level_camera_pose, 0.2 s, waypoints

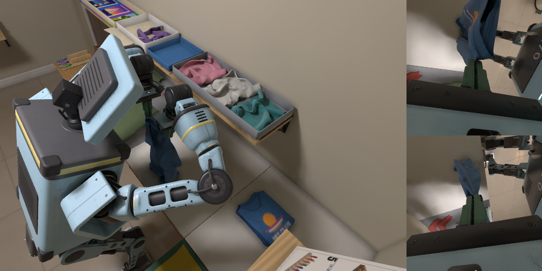R -110 683 597, -23 97 5, -76 -15 -63, 3. L -208 683 713, 1 97 -23, -76 -14 -64, 3. Base. Camera 1831, 3 75 66, 100 -3 0
R473671399477597505424485437003 L448671428501597477424486436003 B500500500

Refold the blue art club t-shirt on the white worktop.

R476673399480598506424489436002 L452673428503598480424489436001
